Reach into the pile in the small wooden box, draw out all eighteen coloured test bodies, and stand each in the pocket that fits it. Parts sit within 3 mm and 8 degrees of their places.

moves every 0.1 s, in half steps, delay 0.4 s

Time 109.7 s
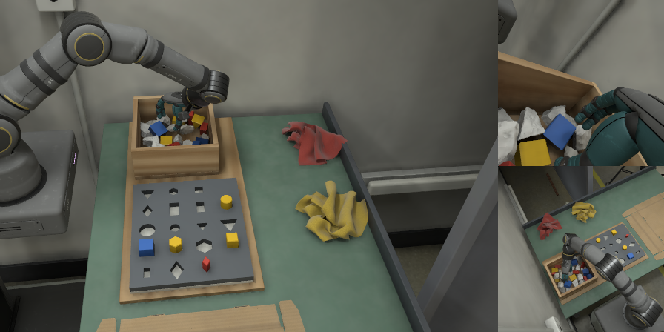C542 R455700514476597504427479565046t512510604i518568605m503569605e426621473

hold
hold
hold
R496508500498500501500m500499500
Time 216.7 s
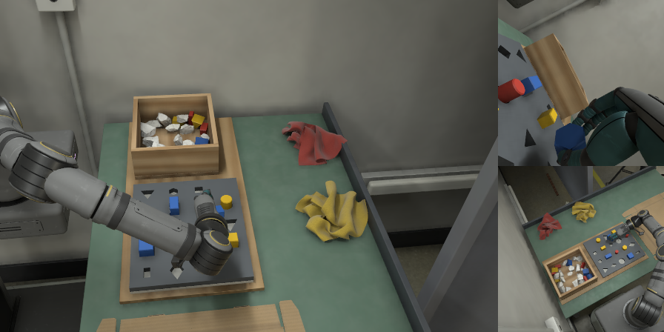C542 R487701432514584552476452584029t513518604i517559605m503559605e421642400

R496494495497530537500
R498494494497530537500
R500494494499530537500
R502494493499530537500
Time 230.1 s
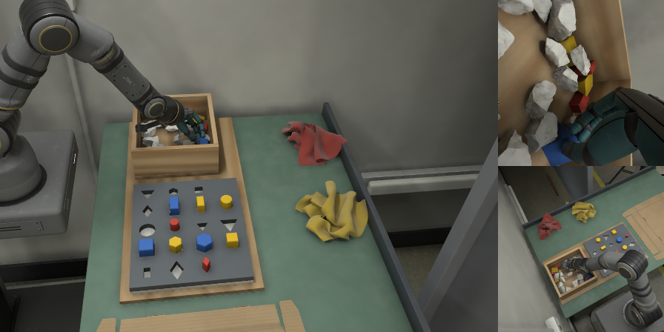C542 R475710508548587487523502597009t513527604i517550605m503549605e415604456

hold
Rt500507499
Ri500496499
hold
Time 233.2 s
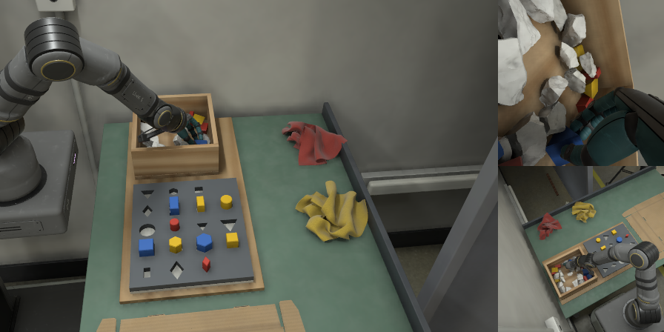C542 R474711505546589497508500600020t513522605i518556605m503555605e421608441

Rt500506500i500495500m500495500
Ri500495500m500495500
Rt500505500i500495500m500494500
Rt499500500i500496500m500494500
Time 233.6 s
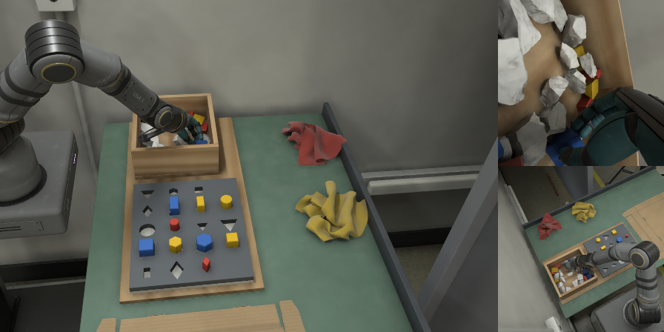C542 R474711505546589497507500600023t513521605i517557605m503557605e422609440

Rt500499500i500499500m500494500
Rt500502499i500498499m500498499
Rt501508498i500496499
Rt501509498
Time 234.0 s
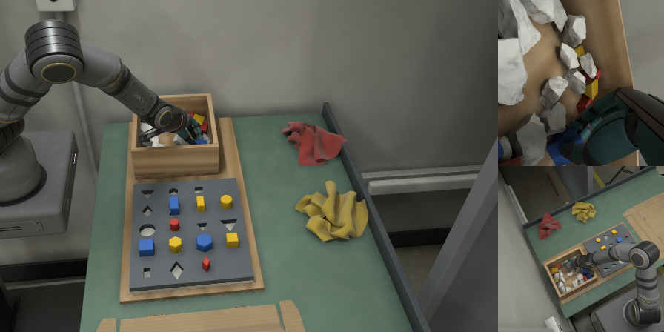C542 R474711505546589497507500600013t513526605i518553606m503550606e422609440

Ri500496499
hold
hold
R500494500
R500490500
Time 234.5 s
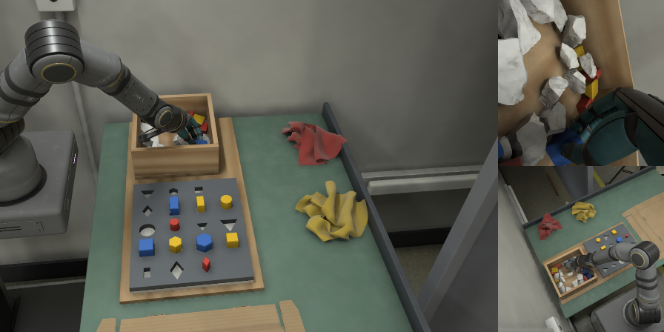C542 R474711505546589497507500600011t513526605i518552606m503549605e422609440

R501484497
R501484497
R501488497t500504499i500496499m500498500
R500492500t500502500
Rt500502500
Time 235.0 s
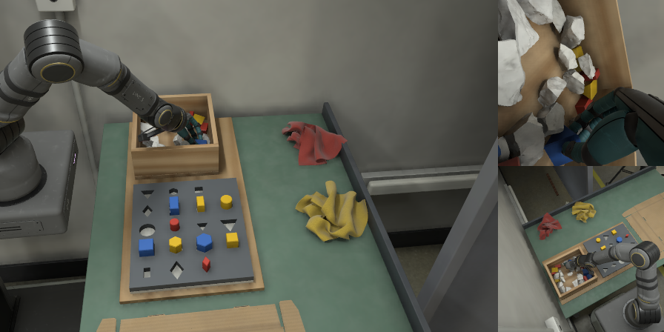C542 R474710505546589497507500600009t513528604i518551605m503548605e421609439

Ri500498500
Rt500502499m500499499
Rt500502499
Rm500499500
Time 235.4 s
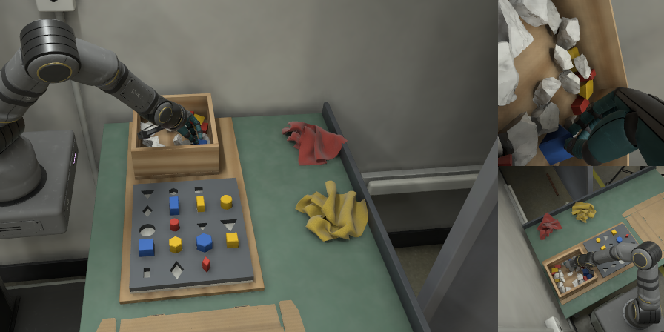C542 R474708505546589497507500600003t513532604i518547605m503547605e420608438

R500506500498498507500t500501500i500499500m500500501
R500510500499496515500t500499501i500501500m500501501
R502514499497494520500t500498500i500502500m500502500
R504514499498492522500t501497500i500503500m500503500
Rt501497500i500503500m500504500
R504508499500496511500t501495500i500505500m500508500
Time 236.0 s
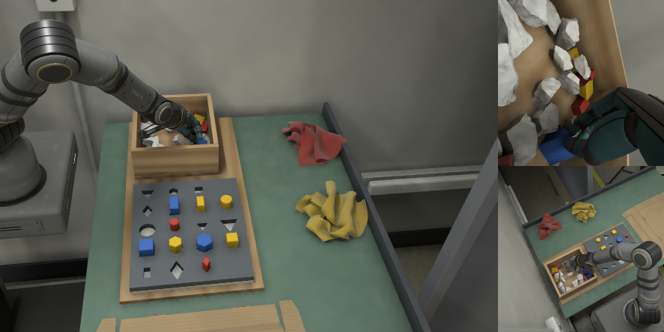C542 R474708505544590497506500600001t513532603i518547605m503546605e420608438

Rt501494500i500506500
Rt501494500i500506500
Ri500503500
Rt500499500i500500501
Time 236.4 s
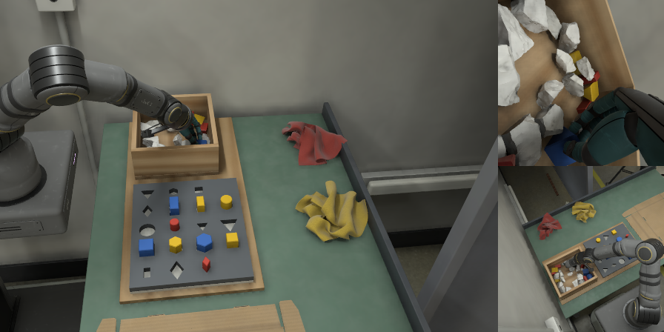C542 R474710505535594497503502600009t512528604i518551605m503549605e425615430

Rt500503500i500498500m500498500
Rt500504501i500495500m500496500
Ri500494500
Rt499503500i500495500m500496500
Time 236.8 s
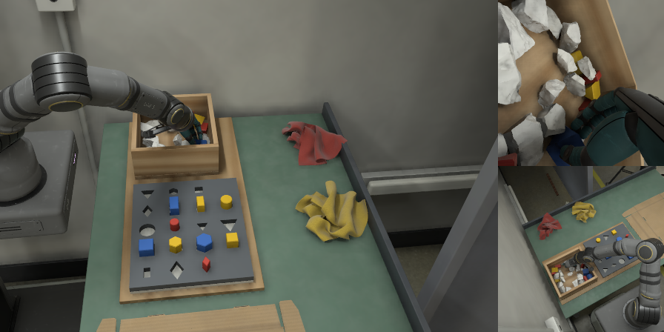C542 R474711505534594498502502600021t513523604i518556605m503555605e426617429

Rt499500500i500499500m500496500
Rm500496500
Rm500495500
Rt500501499i500498499m500499500
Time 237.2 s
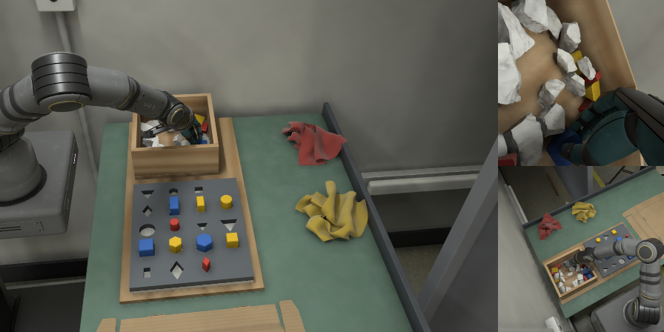C542 R474711505534594498502502600015t513525605i518553606m503552605e426617429

Rt501506499i500496499
hold
hold
R492500501
